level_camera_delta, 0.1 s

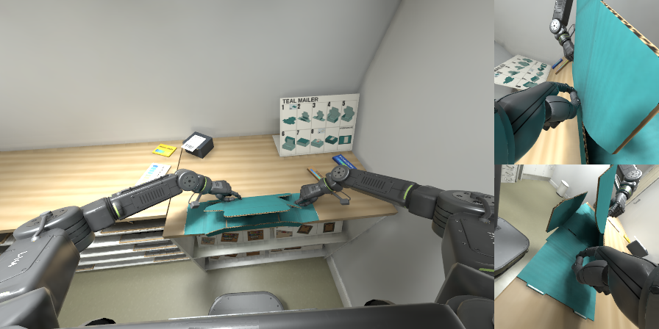R 248 643 349, -3 100 0, -100 -3 -2, 0, tips 28 65 79, 24 93 102, 4 33 54, -9 32 49, -18 31 46. L -81 596 339, 15 99 -3, -95 14 -29, 0, tips 28 -66 80, 24 -93 102, 5 -34 54, -8 -31 49, -18 -32 45. Base. Head -3 48. Camera 1511, 0 74 67, 100 0 0

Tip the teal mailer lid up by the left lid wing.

R502508500500500496500t500500500i497488504m500500500r500501500l500500501 L508511502507499503500t500500500i500501500m500500500r500500500l500500500 B500500500 E499500
